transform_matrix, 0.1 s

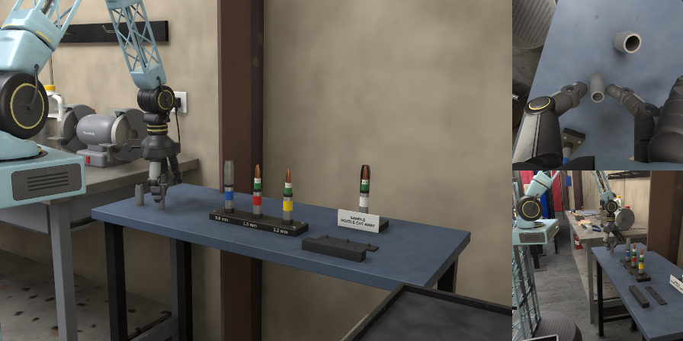R 547 165 54, 2 1 -100, 75 66 2, 31, tips 0 -30 175, 30 124 158, 0 25 177, -30 121 161. Camera -339 -1160 449, 68 70 -20, 72 -69 0
matrix: -0.656 0.754 0.022 0.547 0.755 0.656 0.009 0.165 -0.008 0.022 -1.000 0.054; gripper: 0.031; thumb: 0.000 -0.030 0.175; index: 0.030 0.124 0.158; middle: 0.000 0.025 0.177; ring: -0.030 0.121 0.161

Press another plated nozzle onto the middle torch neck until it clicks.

matrix: -0.656 0.754 0.023 0.547 0.755 0.656 0.010 0.165 -0.008 0.024 -1.000 0.050; gripper: 0.026; thumb: 0.000 -0.026 0.176; index: 0.030 0.124 0.156; middle: 0.000 0.022 0.178; ring: -0.030 0.125 0.157
